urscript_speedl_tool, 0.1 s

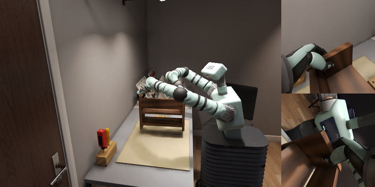R 309 526 1444, -6 94 -34, 98 0 -19, 11, tips 13 27 104, 18 50 105, 3 51 106. L -12 527 1504, 9 91 41, 98 0 -20, 11, tips 12 -30 104, 17 -53 105, 2 -53 105. Base. Camera 821, -1 31 95, 100 4 0

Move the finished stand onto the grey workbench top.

speedl(in_tool([-0.008, -0.002, 0.004, 0.00, 0.00, 0.00]), a=5) # right
rq_move(255) # right
set_thumb([0.000, 0.000, 0.000]) # right
set_index([0.000, 0.000, 0.000]) # right
set_middle([0.000, 0.000, 0.000]) # right
speedl(in_tool([-0.009, -0.002, -0.002, 0.00, 0.00, 0.00]), a=5) # left
rq_move(255) # left
set_thumb([0.000, 0.000, 0.000]) # left
set_index([0.000, 0.000, 0.000]) # left
set_middle([0.000, 0.000, 0.000]) # left
set_base([0.000, -0.022, 0.00])
